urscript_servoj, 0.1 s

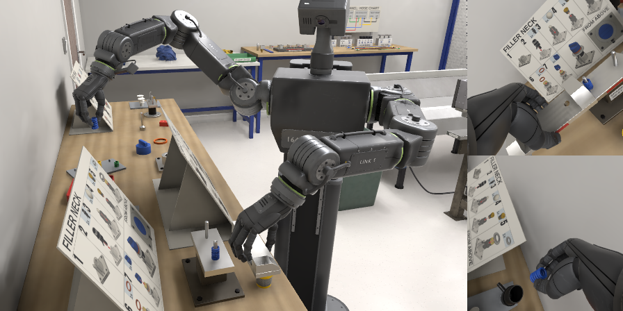R joints 34 134 -39 107 111 -48 23, 350 -568 301, -1 0 -100, 87 -49 0, 7, tips 12 27 104, 21 50 106, 5 44 105, -9 36 47, -18 35 42. L joints 90 2 -84 52 95 -59 -15, 625 -105 171, 0 -1 -100, -47 88 -1, 40, tips 12 -13 105, 18 -65 105, 3 -66 105, -10 -66 102, -23 -61 91. Torso joints 737. Base. Camera 1243 -27 618, -91 -17 -39, -19 98 1
servoj([0.5871, 2.3414, -0.6810, 1.8666, 1.9358, -0.8465, 0.4040]) # right
rq_move(231) # right
set_thumb([0.012, 0.027, 0.104]) # right
set_index([0.021, 0.050, 0.106]) # right
set_middle([0.005, 0.044, 0.105]) # right
set_ring([-0.009, 0.036, 0.047]) # right
set_little([-0.018, 0.035, 0.042]) # right
servoj([1.5794, 0.0345, -1.4608, 0.9020, 1.6662, -1.0262, -0.2583]) # left
rq_move(129) # left
set_thumb([0.012, -0.013, 0.105]) # left
set_index([0.018, -0.065, 0.105]) # left
set_middle([0.003, -0.066, 0.105]) # left
set_ring([-0.010, -0.066, 0.102]) # left
set_little([-0.023, -0.061, 0.091]) # left
set_torso([0.737])
set_base([0.000, 0.000, 0.0000])

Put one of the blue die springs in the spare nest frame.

servoj([0.4661, 2.3303, -0.5027, 1.9672, 1.8457, -0.8466, 0.6352]) # right
rq_move(255) # right
set_thumb([0.014, 0.037, 0.101]) # right
set_index([0.019, 0.041, 0.103]) # right
set_middle([0.005, 0.041, 0.103]) # right
set_ring([-0.009, 0.036, 0.046]) # right
set_little([-0.018, 0.035, 0.043]) # right
servoj([1.5804, 0.0354, -1.4606, 0.9043, 1.6663, -1.0268, -0.2566]) # left
rq_move(178) # left
set_thumb([0.013, -0.036, 0.099]) # left
set_index([0.018, -0.053, 0.103]) # left
set_middle([0.003, -0.058, 0.104]) # left
set_ring([-0.010, -0.063, 0.101]) # left
set_base([0.000, 0.000, 0.0004])
